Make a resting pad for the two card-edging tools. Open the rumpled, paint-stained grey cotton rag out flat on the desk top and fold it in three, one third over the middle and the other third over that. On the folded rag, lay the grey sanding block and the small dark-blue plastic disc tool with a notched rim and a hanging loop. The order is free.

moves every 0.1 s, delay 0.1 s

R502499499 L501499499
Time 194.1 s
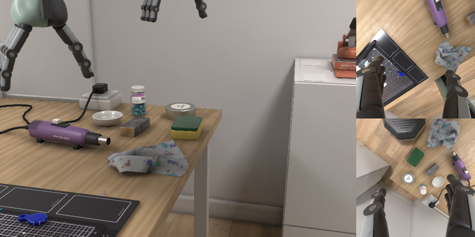C518 R498520515500600500414500449126t500425645i523574647m500574647r477574647e569421512 L441540439500600500586500551126t500576645i523426647m500426647r477426647e450407395

hold
L500498498500498500500
R502499500 L499497496500496501500
L497497494500494501500
L496497491500492501500
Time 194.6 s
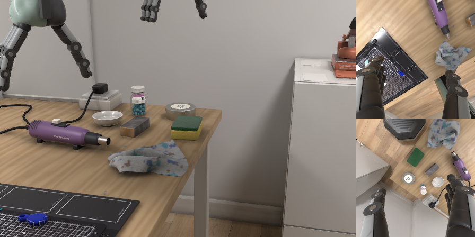C518 R498520515500600500414500449126t500425645i523574647m500574647r477574647e569421512 L440540438500600500584500554126t500576645i523426647m500426647r477426647e450407393

L495496489500489502500e501499491
L494496486501487502500e501499489
L493495484501484501500
L494496483501482501500
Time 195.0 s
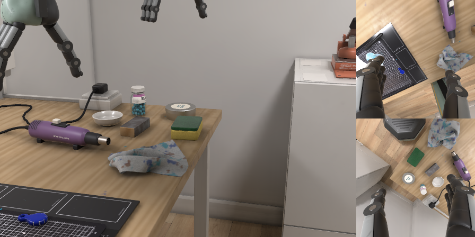C518 R498519515500600500414500449126t500425645i523574647m500574647r477574647e569421512 L437539433498600501573501568126t500576645i523426647m500426647r477426647e451407386

L495497482500481501500
L496498480500479501500
L498500480501477501500
L501502480502475500500
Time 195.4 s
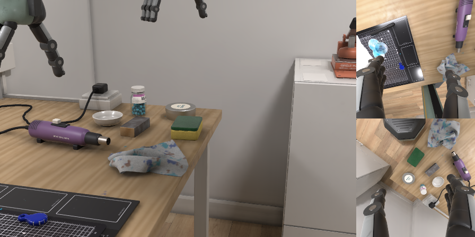C518 R498520515500600500414500449126t500425645i523574647m500574647r477574647e569421512 L435538426497600501553501585126t500576645i523426647m500426647r477426647e451408379

L504503480502473499500
L507505482501473498500e503512479
L510508484501473498500e502517478
L514510487501473497500e502520478
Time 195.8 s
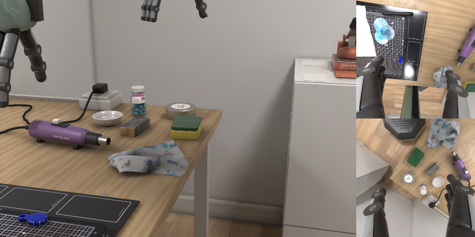C518 R498520515500600500414500449126t500425645i523574647m500574647r477574647e569421512 L436541417498600502510498599126t500576645i523426647m500426647r477426647e454413367

L518512491502472496500e502522480
L522515494502472495500e502526481
L525515499501472494500e501529484
L528516504500472493500e501532486
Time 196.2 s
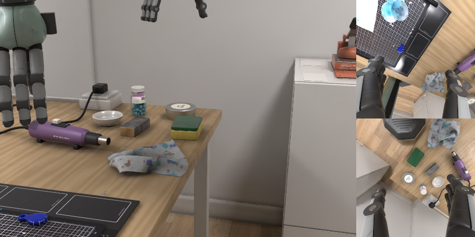C518 R498519515500600500414500449126t500425645i523574647m500574647r477574647e569421512 L444547414503600505468496595126t500576645i523426647m500426647r477426647e455423359

L530516508500474493500e501532490
L532515512500475493500e500532494
L534514516499476492500
L534513520499478493500
